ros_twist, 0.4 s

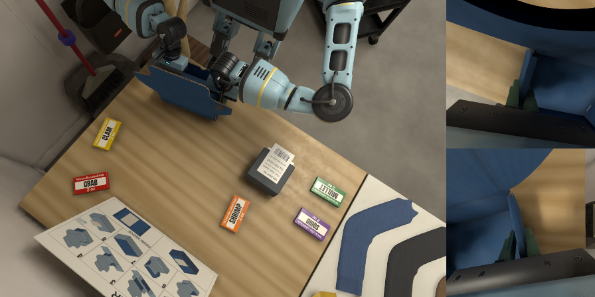R 360 -121 828, 38 4 -92, 11 -99 0, 19. L 330 84 838, 1 0 -100, 12 -99 0, 9. Base. Camera 742 265 1766, -27 -10 -96, -48 88 4

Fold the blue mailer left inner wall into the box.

right_twist: {linear: {x: 0.009, y: -0.002, z: 0.003}, angular: {x: 0.03, y: -0.26, z: 0.01}}
right_gripper: {position: 0.019}
left_twist: {linear: {x: 0.000, y: 0.000, z: 0.000}, angular: {x: 0.00, y: 0.00, z: 0.00}}
left_gripper: {position: 0.000}
cmd_vel: {linear: {x: 0.000, y: 0.000}, angular: {z: 0.000}}
